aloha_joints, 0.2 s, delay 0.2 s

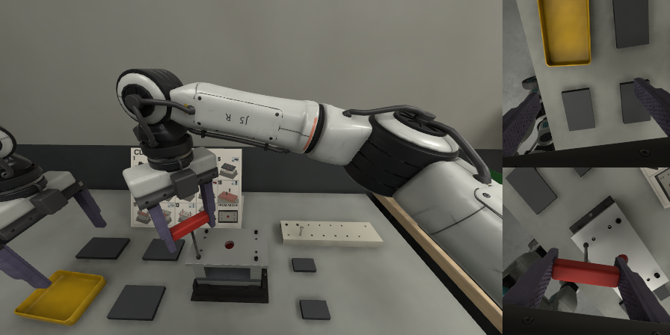R joints 104 -9 -81 73 -78 100 -137, 389 119 237, 0 0 -100, 66 -75 0, 75. L joints 133 75 -124 110 -78 93 -60, 393 394 179, 0 0 -100, 100 -4 0, 128. Torso joints 395. Base. Camera 160 -1 527, 86 -1 -51, -1 -100 0
[2.314, 1.310, -2.168, 1.918, -1.362, 1.625, -1.050, 1.00, 1.821, -0.161, -1.413, 1.274, -1.361, 1.751, -2.392, 0.59, 0.395, 0.000, 0.000, 0.000]

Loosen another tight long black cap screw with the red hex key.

[2.314, 1.311, -2.168, 1.918, -1.362, 1.625, -1.050, 1.00, 1.836, -0.162, -1.411, 1.270, -1.351, 1.755, -2.293, 0.51, 0.395, 0.000, 0.000, 0.000]
